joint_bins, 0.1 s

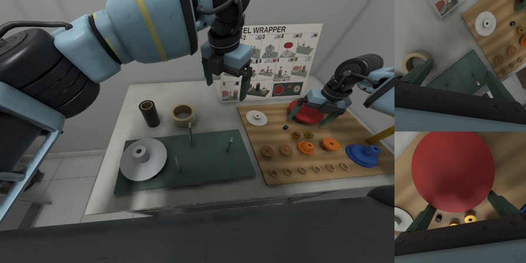R joints 113 69 -85 88 -93 87 -137, 519 -478 40, 0 0 -100, -39 -92 0, 110. L joints 128 -4 -78 68 -89 91 -155, 533 -116 200, 8 -20 -98, -74 -66 7, 110. Torso joints 354. Base. Head -5 54. Camera 204 -6 445, 58 -5 -81, -8 -100 0

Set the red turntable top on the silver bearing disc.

129 128 128 129 128 129 128 255 132 126 124 127 129 127 129 255 126 128 128 128 128 128
